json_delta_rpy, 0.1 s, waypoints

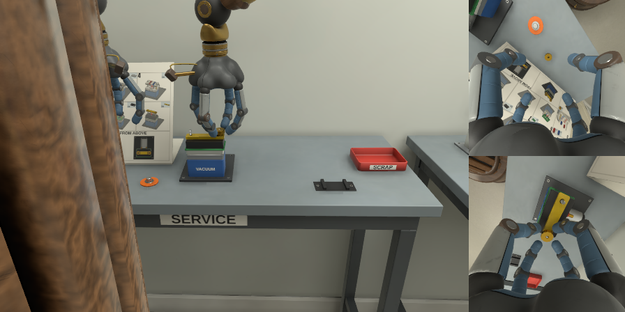R 636 -252 140, 0 -1 -100, 86 -52 0, 39, tips 0 -29 179, 29 0 179, 0 29 179, -29 0 178. L 674 28 165, 0 0 -100, -99 13 0, 115, tips 0 67 179, 67 0 178, 0 -67 179, -67 0 179. Base. Camera -231 -221 465, 90 -7 -43, -9 -100 -2

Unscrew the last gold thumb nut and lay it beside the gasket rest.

{"right": {"position": {"x": 0.5, "y": 0.2, "z": 0.1}, "rotation": {"roll": 0.2, "pitch": 0.2, "yaw": -13.3}, "grip": 0.19, "thumb": {"thumb_x": 0.0, "thumb_y": 1.6, "thumb_z": -0.2}, "index": {"index_x": -2.0, "index_y": 0.0, "index_z": -1.0}, "middle": {"middle_x": 0.0, "middle_y": -1.0, "middle_z": 0.0}, "ring": {"ring_x": 1.0, "ring_y": 0.0, "ring_z": 0.0}}, "left": {"position": {"x": -0.2, "y": -0.1, "z": 0.2}, "thumb": {"thumb_x": 0.0, "thumb_y": 0.7, "thumb_z": 0.0}, "index": {"index_x": 0.4, "index_y": 0.0, "index_z": 0.0}, "middle": {"middle_x": 0.0, "middle_y": -0.4, "middle_z": 0.0}, "ring": {"ring_x": -0.4, "ring_y": 0.0, "ring_z": 0.0}}, "base": {"forward": -0.1, "left": -0.4, "turn_left": 0.0}}
